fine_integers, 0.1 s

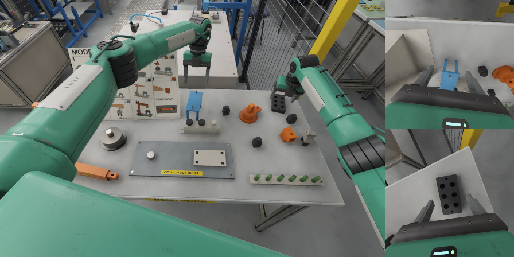R 844 -189 51, 26 1 -97, 2 -100 0, 82. L 760 200 121, -26 -3 -97, 12 -99 0, 80. Base. Head 17 52. Camera 130 22 624, 59 18 -79, 29 -96 0
84359,-18925,5094,-31111,-274,-4095,8200,76023,19990,12077,30958,1939,-4044,8000,0,0,0,2962,9060

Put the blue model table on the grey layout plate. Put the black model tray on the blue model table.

84296,-18906,5151,-31114,-274,-4099,8200,73959,18814,12762,31298,2000,-3306,8000,0,0,0,2943,9061
